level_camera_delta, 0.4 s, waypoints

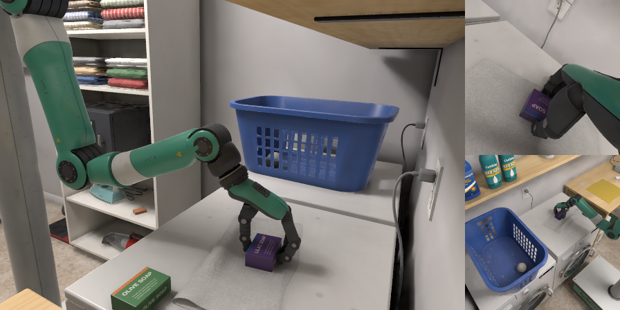R 83 400 615, 0 100 0, 94 0 -35, 58, tips 22 17 153, 30 96 155, 6 95 155. Camera 425, 1 29 96, 100 -2 0

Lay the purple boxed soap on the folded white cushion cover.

R500500500500500500514t500491500i500510500m500511500
